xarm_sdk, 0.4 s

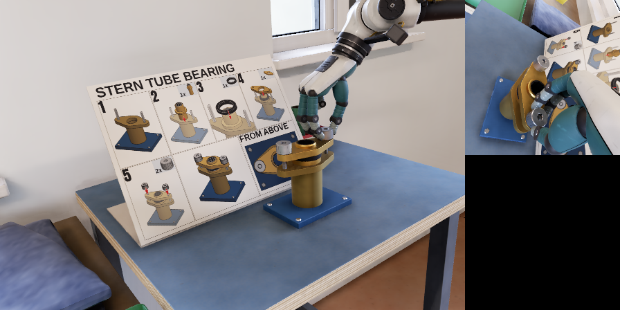R 393 -366 143, 0 1 -100, 80 60 0, 17, tips 13 30 123, 26 62 125, 7 61 125, -10 43 56, -22 42 51. Base. Camera 291 392 383, 34 -88 -34, -94 -33 -9
arm.set_servo_cartesian([392.6, -366.3, 142.6, 179.8, -0.5, 127.1])
arm.set_gripper_position(146)
arm.move_thumb(12.6, 30.0, 123.4)
arm.move_index(26.3, 61.8, 125.1)
arm.move_middle(7.0, 61.2, 124.9)
arm.move_ring(-9.8, 42.6, 55.9)
arm.move_little(-21.9, 42.1, 50.8)
base.move(0.0, 0.0, 0.0)

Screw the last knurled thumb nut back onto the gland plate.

arm.set_servo_cartesian([391.6, -364.5, 143.1, 180.0, -0.6, 112.9])
arm.set_gripper_position(13)
arm.move_thumb(28.2, 78.9, 92.5)
arm.move_index(19.2, 34.1, 110.2)
arm.move_middle(4.3, 36.6, 110.0)
arm.move_ring(-9.9, 42.8, 55.6)
arm.move_little(-21.5, 42.1, 50.8)
base.move(0.0, 0.1, 0.0)
